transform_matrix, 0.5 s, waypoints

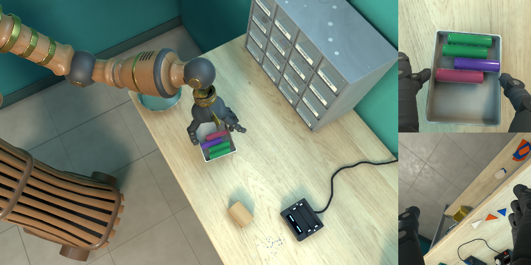R 699 -236 1114, 0 0 -100, 0 100 0, 126, tips 0 -75 145, 23 74 147, 0 74 147, -23 74 147. L 619 278 968, 22 -23 -95, -82 -58 -5, 93, tips 0 58 145, 23 -84 143, 0 -53 147, -23 -78 145. Camera 693 -70 1825, -13 37 -92, 96 26 -3
right matrix: -1.000 -0.001 0.000 0.699 -0.001 1.000 -0.001 -0.236 0.000 -0.001 -1.000 1.114; gripper: 0.126; thumb: 0.000 -0.075 0.145; index: 0.023 0.074 0.147; middle: 0.000 0.074 0.147; ring: -0.023 0.074 0.147
left matrix: 0.535 -0.816 0.221 0.619 -0.786 -0.576 -0.225 0.278 0.311 -0.053 -0.949 0.968; gripper: 0.093; thumb: 0.000 0.058 0.145; index: 0.023 -0.084 0.143; middle: 0.000 -0.053 0.147; ring: -0.023 -0.078 0.145

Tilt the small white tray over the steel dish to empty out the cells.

right matrix: -1.000 -0.001 0.000 0.699 -0.001 1.000 0.000 -0.237 0.000 0.000 -1.000 1.114
left matrix: 0.233 -0.966 0.114 0.568 -0.960 -0.247 -0.133 0.342 0.156 -0.079 -0.985 0.981; gripper: 0.078; thumb: 0.000 0.030 0.144; index: 0.023 -0.088 0.140; middle: 0.000 -0.012 0.140; ring: -0.023 -0.079 0.145
